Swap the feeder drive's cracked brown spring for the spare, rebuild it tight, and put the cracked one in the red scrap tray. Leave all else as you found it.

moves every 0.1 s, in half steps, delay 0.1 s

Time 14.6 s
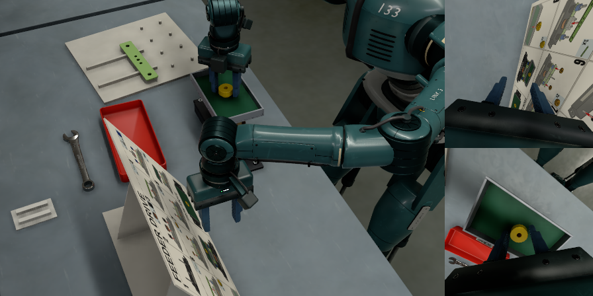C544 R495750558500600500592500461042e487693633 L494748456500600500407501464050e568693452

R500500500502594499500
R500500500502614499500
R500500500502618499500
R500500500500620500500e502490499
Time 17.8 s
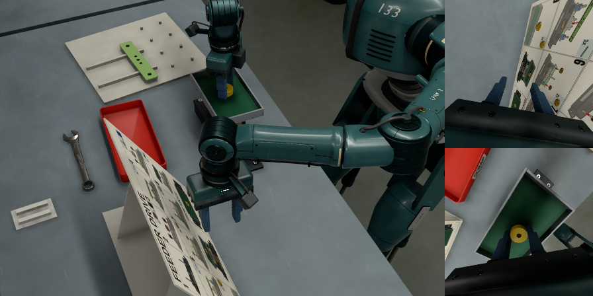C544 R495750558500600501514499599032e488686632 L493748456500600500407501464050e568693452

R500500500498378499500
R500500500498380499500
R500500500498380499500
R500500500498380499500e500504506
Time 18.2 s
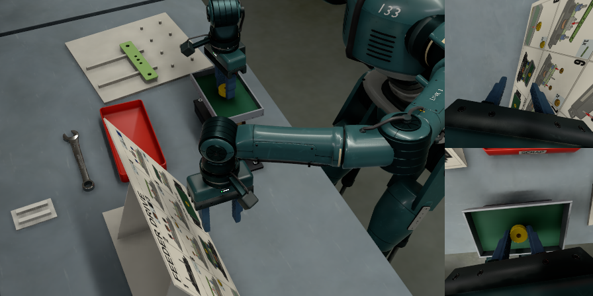C544 R495750558499600501433499574032e488688631 L494748456500600500407501464050e568693452

R500500500497380497500
R500500500497380497500
R500498500497380497500
R500498500499380496500
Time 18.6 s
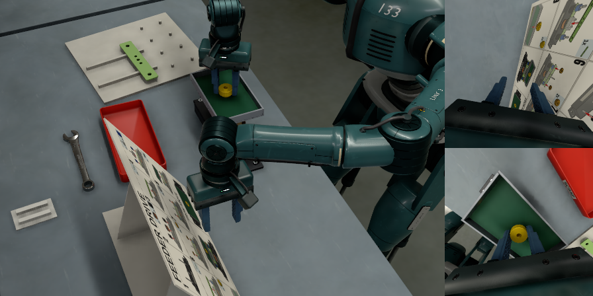C544 R496750558499600500400499497032e488689632 L494748456500600500407500464050e568693452

R500498500499378498500e500502500
R500500500499380498500
R500500500499380498500
R498500501499380498500
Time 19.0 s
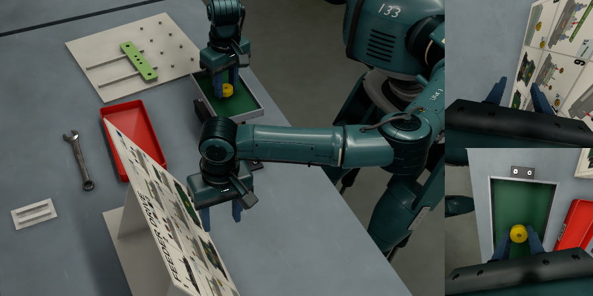C544 R496750558499600500438499421032e488690632 L494748456500600500407500464050e568693452

R498500501499380498500e500504500
R498500501499380498500
R498500501499380498500
R498500501499380498500
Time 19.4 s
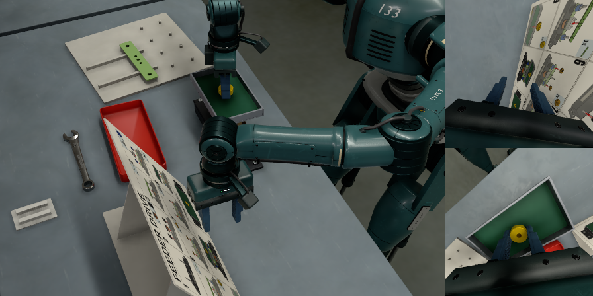C544 R496750558500600500521500402032e487692632 L494748456500600500407500464050e568693452

R498500501498380499500e500504500
R498500501498380499500
R500500500498388499500
R500500500498428499500
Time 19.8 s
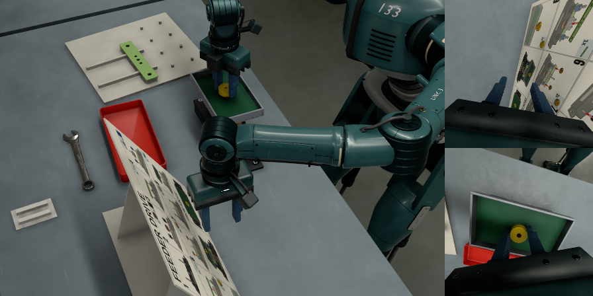C544 R496750558499600500587501451032e487693632 L494748456500600500407500464050e568693452

R500500500499472498500
hold
hold
R500500500499500498514
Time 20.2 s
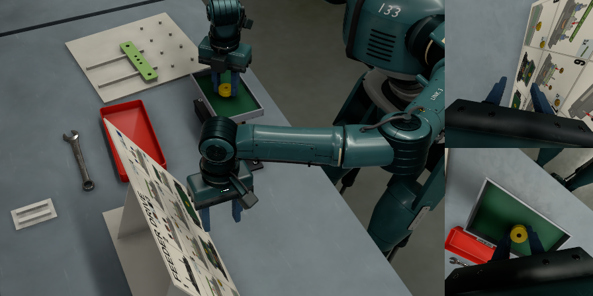C544 R496750558499600500593501462032e487693632 L494748456500600500407500464050e568693452

R500500500499500498510
hold
R500500500
R500500500500508500500
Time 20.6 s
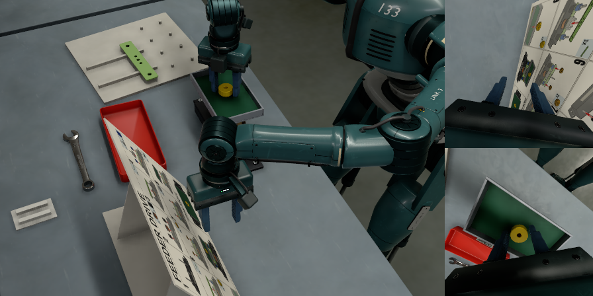C544 R496750558500600500593500462042e487693632 L493748456500600500407500464050e568693452

R500500500500548500500
R500500500500592500500e501492498
R500500500500616500500
R500500500502620499500
